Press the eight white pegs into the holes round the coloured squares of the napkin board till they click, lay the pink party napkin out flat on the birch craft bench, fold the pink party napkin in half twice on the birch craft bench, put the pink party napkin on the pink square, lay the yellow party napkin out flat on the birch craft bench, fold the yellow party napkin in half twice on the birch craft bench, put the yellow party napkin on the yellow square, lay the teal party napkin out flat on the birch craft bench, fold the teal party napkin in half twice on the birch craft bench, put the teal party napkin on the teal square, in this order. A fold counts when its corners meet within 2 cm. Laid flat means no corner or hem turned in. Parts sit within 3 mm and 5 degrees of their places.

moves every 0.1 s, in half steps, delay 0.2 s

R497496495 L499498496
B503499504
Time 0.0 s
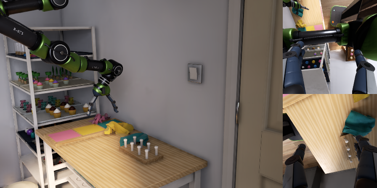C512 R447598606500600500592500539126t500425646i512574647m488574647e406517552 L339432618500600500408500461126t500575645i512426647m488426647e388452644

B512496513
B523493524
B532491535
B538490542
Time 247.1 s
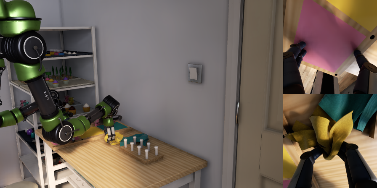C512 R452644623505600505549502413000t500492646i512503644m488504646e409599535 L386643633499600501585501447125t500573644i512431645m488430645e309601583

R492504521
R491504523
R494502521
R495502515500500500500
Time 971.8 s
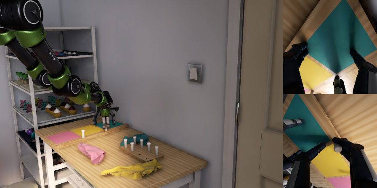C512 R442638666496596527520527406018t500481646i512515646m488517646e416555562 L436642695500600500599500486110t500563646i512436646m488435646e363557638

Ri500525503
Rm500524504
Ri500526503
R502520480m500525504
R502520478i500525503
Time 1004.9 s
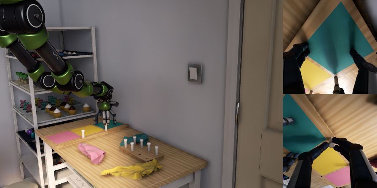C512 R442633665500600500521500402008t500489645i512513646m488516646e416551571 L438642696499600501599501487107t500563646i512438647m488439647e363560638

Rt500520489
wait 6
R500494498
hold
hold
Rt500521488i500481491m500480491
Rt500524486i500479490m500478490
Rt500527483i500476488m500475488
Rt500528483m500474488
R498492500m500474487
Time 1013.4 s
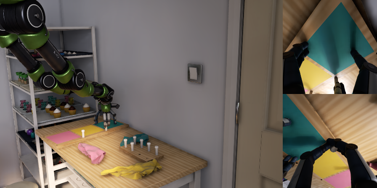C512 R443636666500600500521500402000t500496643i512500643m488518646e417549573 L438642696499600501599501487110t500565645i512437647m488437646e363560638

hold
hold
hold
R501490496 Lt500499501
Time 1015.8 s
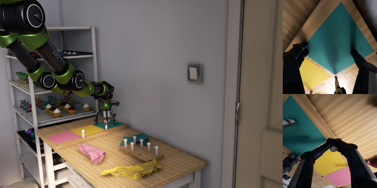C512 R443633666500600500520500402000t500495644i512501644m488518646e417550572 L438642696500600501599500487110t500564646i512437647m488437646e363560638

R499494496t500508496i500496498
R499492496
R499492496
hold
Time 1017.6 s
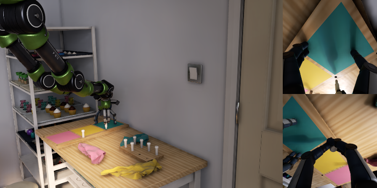C512 R443631666500600500520500402000t500496644i512501644m488517646e416551571 L438642696499600501599501487110t500564645i512437647m488437646e363560638

R498502498
R498506498
R498508500
R500510500
hold
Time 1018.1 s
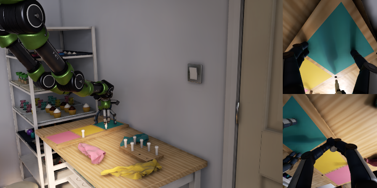C512 R443631666500600500520500402000t500496644i512501644m488517646e416551571 L438642696499600501599501487110t500564645i512437647m488437646e363560638

hold
hold
hold
R499500496t500516492i500490495m500481492
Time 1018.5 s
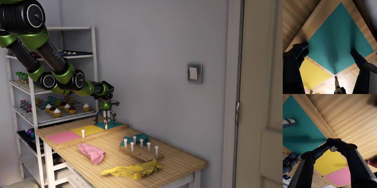C512 R443633666500600500520500402000t500496644i512501644m488517646e417550572 L438642696499600501599501487110t500564645i512437647m488437646e363560638

R497504495t500517491i500489494m500480492
R497506495m500480491
R497506495t500515492i500490495m500481492
Rt500509495i500495497m500485494
hold
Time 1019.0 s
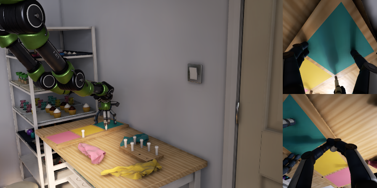C512 R443634666500600500520500402000t500496644i512500644m488517646e417550572 L438642696499600501599501487110t500564645i512437647m488437646e363560638

hold
R499500496
R499502496
R499504496
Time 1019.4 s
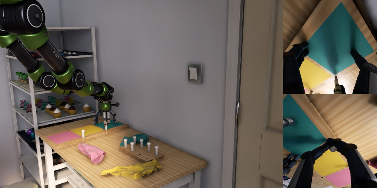C512 R443634666500600500520500402000t500495644i512501644m488517646e417550573 L438642696499600501599501487110t500564645i512437647m488437646e363560638

R498504498
R498506498
R498506498t500513494i500492496m500484493
R499508496t500516492i500489495m500481492
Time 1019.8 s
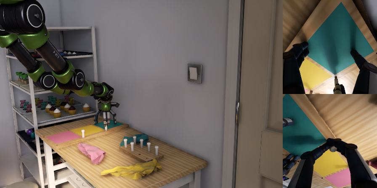C512 R443635666500600500520500402000t500495644i512501644m488517646e417549573 L438642696499600501599501487110t500564645i512437647m488437646e363560638

R499508496t500519489i500487493m500479491
R499508496t500522488i500485492m500477490
R497508493t500525485i500484490m500475488
R497510493t500525484i500483489m500473487
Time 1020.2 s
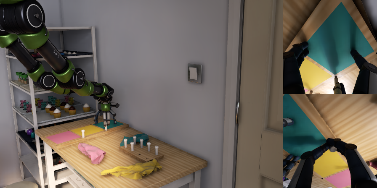C512 R443636666500600500520500402000t500496644i512500644m488517645e417548574 L438642696499600501599501487110t500564645i512437647m488437646e363560638

R497512493
R497514493i500484490
R497514493
R498514491
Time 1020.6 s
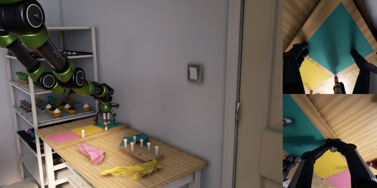C512 R443636666500600500520500402000t500497643i512498643m488517645e417548574 L438642696500600501599501487110t500564645i512437647m488437646e363560638

hold
hold
hold
R499506494
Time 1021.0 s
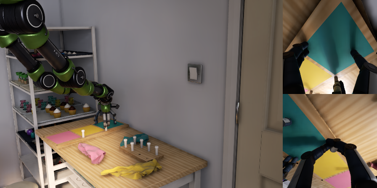C512 R443637666500600500520500402000t500497643i512498643m488517645e418547575 L438642696499600501599501487110t500564645i512437647m488437646e363560638

R499504496
R501502496
R500502498
R500500498
R500498498
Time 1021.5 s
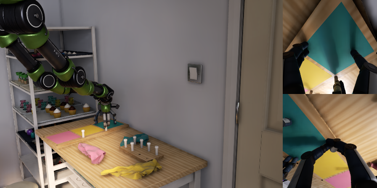C512 R443637667500600500520500402000t500497643i512498643m488517645e418547575 L438642696499600501599501487110t500564645i512437647m488437646e363560638

R500496498
Rt500523486
hold
hold
hold
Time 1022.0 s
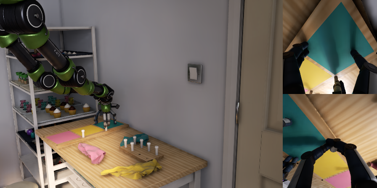C512 R443637667500600500520500402000t500497643i512498643m488517645e418546576 L438642696499600501599501487110t500564645i512437647m488437646e363560638

R500494498
R500492498
hold
hold
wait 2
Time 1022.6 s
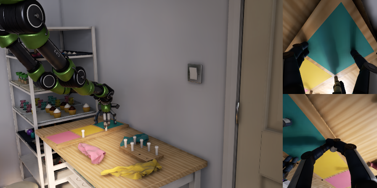C512 R443637667500600499520500402000t500496644i512498643m488517645e418547575 L438642696499600501599501487110t500564645i512437647m488437646e363560638

hold
R499496496500500500500
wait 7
Rt500517490i500489493m500480491
Rt500505497i500497498m500494498
Rt500499500i500501500m500501500
Rt500498500i500502500m500502500
Rt500497500i500503500m500503500
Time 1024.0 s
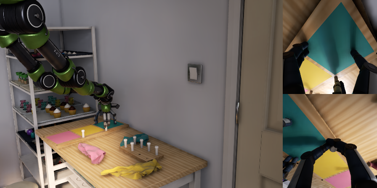C512 R443637667500600499520499402000t500495644i512500643m488518646e418547575 L438642696499600501599501487110t500564645i512437647m488437646e363560638

R499498496t500495500i500505500m500504500
Rt500484501i500519502m500514500
Rt500481502i500522503m500518501
Rt500484501i500520503m500512501
Ri500512501m500503500
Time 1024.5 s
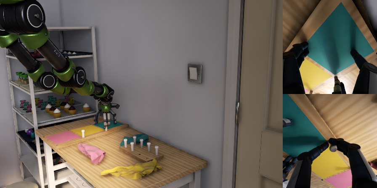C512 R443637667500600499520500402016t500485645i512510644m488527646e418547575 L438642696499600501599501487110t500564645i512437647m488437646e363560638

Rt500496500m500496500
Ri500503500m500493500
Rm500493500
hold
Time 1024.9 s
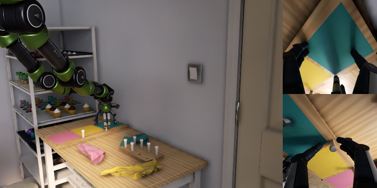C512 R443637667500600499520500402039t500473646i512525646m488533646e418547575 L438642696499600501599501487110t500564645i512437647m488437646e363560638

hold
R499494496m500499500 L498494498t500498500i500501500m500502500
R500474498m500498500 L498476498t500489500i500510500m500510500
R500452498502500498500 L498454498t500486500i500512500m500513500
R503428495m500499500 L497430495t500487500i500512500m500513500
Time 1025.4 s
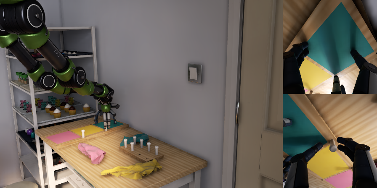C512 R443637667500600499520500402037t500472646i512526646m488527646e418547575 L438642696499600501599501487110t500564645i512437647m488437646e363560638

R505416487 L491412492t500487500i500512500m500513500
R516416471 L472412488t500487500i500512500m500513500
R530430453500498500500 L450420486500498500500t500494500i500511500m500506500
R546452434 L428438482500496500500t500494500i500505500m500505500
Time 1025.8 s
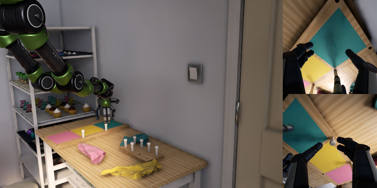C512 R444627666500600501521500402037t500472646i512526646m488526646e416552570 L437632696500600501599500486081t500549645i512451647m488452646e361562636

R554472423 L416452481t500498500i500501500m500501500
R558484416 L410462480498496502500t500493500i500503500m500505500
R560488414500498500500 L406466481498496502500t500499500i500502500m500503500
R559488416 L404466481498496502500t500493500i500506500m500505500
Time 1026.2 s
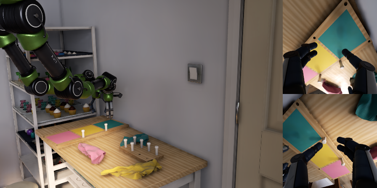C512 R450618658500600501521501402037t500472646i512526646m488526646e416558561 L427621694500600501599500488064t500540645i512460647m488459646e353567630

R561488416 L404466481500496500500t500502500i500501500m500501500
R561490416498498500500 L406466479500496500500
R560490414 L410468480500496502500m500499500
R560492414500498500500 L410468480500496502500
